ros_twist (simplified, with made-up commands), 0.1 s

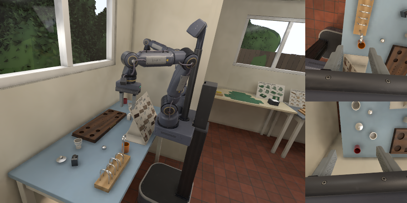R 501 -321 461, 0 0 -100, -18 98 0, 77. L 192 521 402, 0 0 -100, 98 18 0, 49. Base. Camera -166 1138 721, 32 -87 -37, -91 -39 11

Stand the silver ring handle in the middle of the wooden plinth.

right_twist: {linear: {x: 0.000, y: 0.000, z: 0.000}, angular: {x: 0.00, y: 0.00, z: 0.00}}
right_gripper: {position: 0.077}
left_twist: {linear: {x: 0.000, y: 0.000, z: 0.000}, angular: {x: 0.00, y: 0.00, z: 0.00}}
left_gripper: {position: 0.049}
cmd_vel: {linear: {x: 0.071, y: -0.040}, angular: {z: 0.04}}
